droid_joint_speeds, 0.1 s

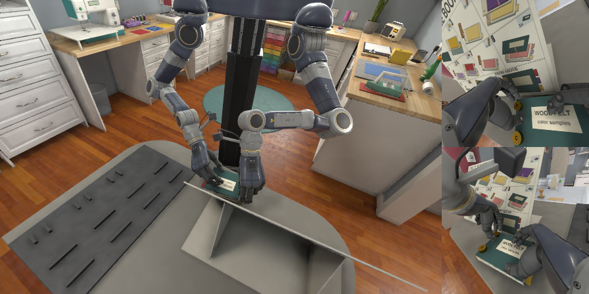R joints 85 30 -120 107 23 -30 57, 441 -26 42, 12 70 -71, 99 -5 12, 46, tips 15 16 124, 24 77 125, 6 78 125, -10 40 66, -21 39 59. L joints 25 53 -88 95 17 -88 80, 498 55 44, 0 -1 -100, -97 -23 0, 33, tips 15 -23 124, 24 -71 125, 6 -71 125, -9 -40 65, -21 -39 59. Torso joints 522. Base. Camera 883 -3 597, -73 -5 -69, -14 99 7

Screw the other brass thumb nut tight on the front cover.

[0.00, 0.00, 0.00, 0.00, 0.00, 0.00, 0.00, 0.69, 0.000, 0.000, 0.000, 0.000, 0.000, 0.000, 0.000, 0.000, 0.000, 0.000, 0.000, 0.000, 0.000, 0.000, 0.000, -0.04, -0.01, -0.02, -0.03, -0.09, -0.06, 0.12, 0.65, 0.000, 0.000, 0.000, 0.000, 0.000, 0.000, 0.000, 0.000, 0.000, 0.000, 0.000, 0.000, 0.000, 0.000, 0.000, 0.000, 0.000, 0.000, 0.00]
